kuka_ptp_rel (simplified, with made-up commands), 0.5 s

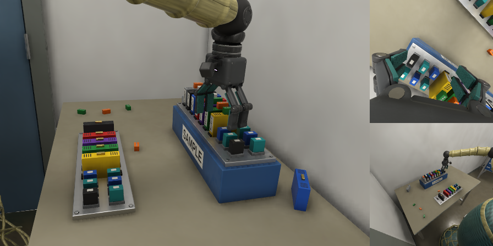R joints 127 44 50 92 -63 -78 15, 800 -306 181, -1 1 -100, -36 93 1, 106. Torso joints 556. Base. Camera 542 -950 435, 24 90 -37, 97 -24 5

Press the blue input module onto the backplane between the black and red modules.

PTP_REL {A1 -4.91, A2 -5.75, A3 -2.03, A4 -17.59, A5 4.02, A6 -0.80, A7 8.91}
